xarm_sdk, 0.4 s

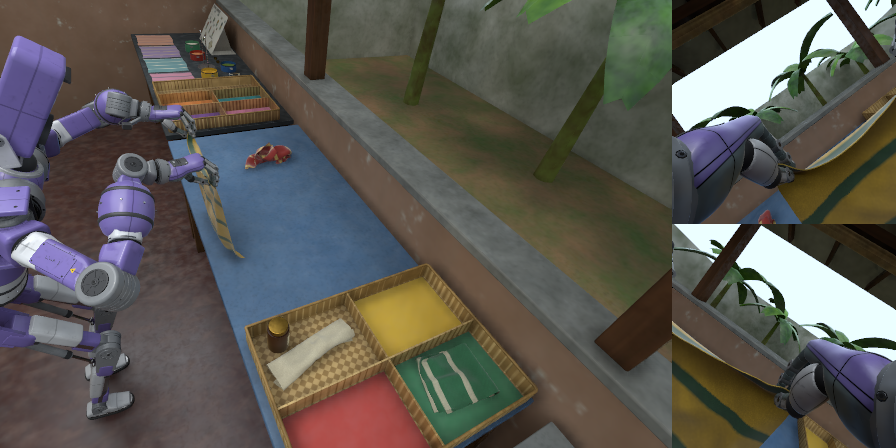R 547 -149 366, 56 10 -82, 81 14 57, 0, tips 16 39 123, 21 54 125, 4 54 124, -13 50 121. L 548 130 368, 56 -10 -82, -81 15 -57, 0, tips 15 -39 125, 24 -50 126, 4 -50 126, -13 -47 121. Base. Camera 406 -1084 1025, 41 63 -66, 89 -45 11
right.set_servo_cartesian([547.0, -149.2, 366.3, 145.2, 0.0, 99.8])
right.set_gripper_position(1)
right.move_thumb(15.8, 39.1, 123.1)
right.move_index(21.4, 54.0, 125.0)
right.move_middle(3.8, 54.4, 124.4)
right.move_ring(-12.5, 50.1, 121.4)
left.set_servo_cartesian([548.4, 129.7, 367.6, -145.3, 0.2, -100.2])
left.set_gripper_position(0)
left.move_thumb(15.2, -39.2, 125.1)
left.move_index(23.6, -50.3, 125.7)
left.move_middle(4.0, -49.6, 126.1)
left.move_ring(-13.0, -47.5, 121.2)
base.move(0.0, 0.0, 0.0)

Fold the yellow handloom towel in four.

right.set_servo_cartesian([545.2, -149.4, 391.0, 146.8, -0.2, 99.8])
right.set_gripper_position(0)
right.move_thumb(16.4, 51.2, 118.6)
right.move_index(20.4, 44.0, 121.0)
right.move_middle(4.0, 52.3, 123.1)
right.move_ring(-12.5, 50.9, 121.4)
left.set_servo_cartesian([546.9, 130.3, 392.4, -146.8, -0.3, -100.2])
left.set_gripper_position(2)
left.move_thumb(17.0, -59.1, 117.8)
left.move_index(19.8, -38.1, 120.5)
left.move_middle(4.6, -43.0, 122.5)
left.move_ring(-13.0, -47.3, 121.2)
